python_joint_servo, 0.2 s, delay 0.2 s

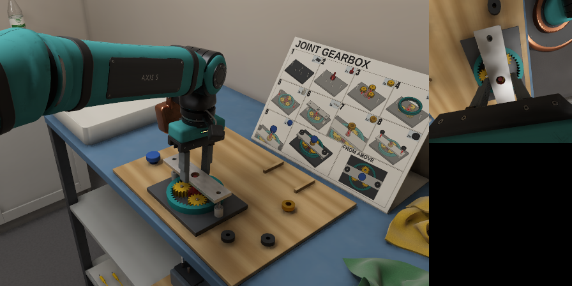R joints -5 -9 117 1 77 -69, 528 48 86, -9 2 -100, -96 28 9, 44. Camera -35 -408 591, 70 50 -51, 58 -81 -1
arm.servo_j([-0.091, -0.158, 2.039, 0.024, 1.347, -1.202])
arm.gripper.move(0.044)

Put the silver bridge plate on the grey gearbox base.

arm.servo_j([-0.091, -0.155, 2.055, 0.024, 1.327, -1.203])
arm.gripper.move(0.035)
